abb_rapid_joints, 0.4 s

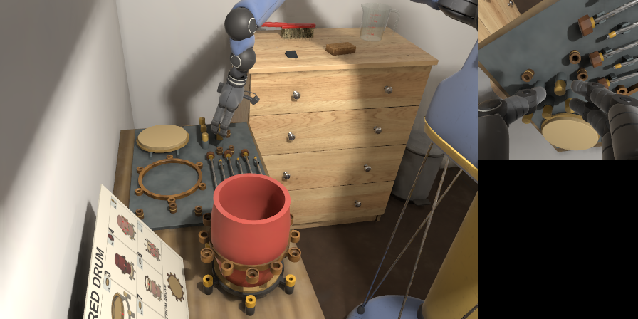R joints 107 73 -130 119 -67 -22 73, 600 -559 98, 18 -19 -97, 52 85 -7, 36, tips 0 -30 176, 15 28 178, -15 29 178. Torso joints 741. Base. Camera 810 571 782, -19 -79 -58, -98 21 3
MoveAbsJ [107.3,73.4,-129.9,119.1,-66.9,-22.1,73.4], vmax, fine, tool0;
g_MoveTo 35.9;
Set_thumb [0.0,-30.0,176.3];
Set_index [15.2,28.2,178.2];
Set_middle [-15.2,28.5,178.1];
Set_torso [741.4];
Set_base [0.0,0.0,0.0];

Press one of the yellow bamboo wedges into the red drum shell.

MoveAbsJ [105.2,73.4,-128.5,118.6,-66.4,-22.7,72.9], vmax, fine, tool0;
g_MoveTo 25.6;
Set_thumb [0.0,-22.0,176.3];
Set_index [15.2,19.2,178.2];
Set_middle [-15.2,20.5,178.1];
